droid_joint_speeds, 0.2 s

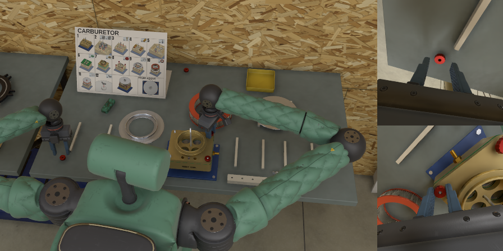R joints 95 50 -88 130 96 -93 12, 569 -147 114, 0 -1 -100, -93 36 0, 23. L joints 100 93 -101 139 -81 96 -120, 415 445 42, -22 -5 -97, 24 -97 0, 42. Torso joints 532. Base. Camera -575 -334 1512, 63 15 -76, 21 -98 -2

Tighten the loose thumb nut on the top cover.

[0.10, 0.00, -0.08, 0.01, 0.03, 0.04, 2.08, 1.00, 0.01, 0.00, 0.02, 0.00, 0.02, 0.02, 0.00, 0.62, -0.012, 0.000, 0.000, 0.00]
